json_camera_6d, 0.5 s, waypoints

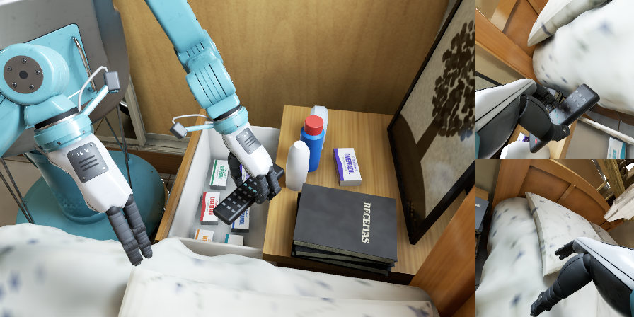R -158 88 568, 2 66 75, 58 60 -55, 96, tips 15 -12 123, 21 106 124, 4 106 125. L 26 61 795, 3 67 74, -74 -48 47, 39, tips 15 -16 124, 21 -70 125, 4 -71 125. Camera 971, -2 -67 -75
{"right": {"position": [-0.158, 0.088, 0.568], "rotation": [0.816, -0.445, 0.369, 0.577, 0.601, -0.553], "gripper": 0.096, "thumb": [0.015, -0.012, 0.123], "index": [0.021, 0.106, 0.124], "middle": [0.004, 0.106, 0.125]}, "left": {"position": [0.026, 0.061, 0.795], "rotation": [-0.671, 0.562, -0.484, -0.741, -0.482, 0.467], "gripper": 0.039, "thumb": [0.015, -0.016, 0.124], "index": [0.021, -0.070, 0.125], "middle": [0.004, -0.071, 0.125]}}

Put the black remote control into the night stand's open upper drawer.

{"right": {"position": [-0.158, 0.088, 0.568], "rotation": [0.816, -0.444, 0.370, 0.577, 0.599, -0.555], "gripper": 0.096, "thumb": [0.015, -0.012, 0.123], "index": [0.021, 0.106, 0.124], "middle": [0.004, 0.106, 0.125]}, "left": {"position": [-0.006, 0.061, 0.893], "rotation": [-0.364, 0.698, -0.617, -0.931, -0.253, 0.262], "gripper": 0.025, "thumb": [0.017, -0.040, 0.119], "index": [0.020, -0.052, 0.120], "middle": [0.004, -0.063, 0.123]}}
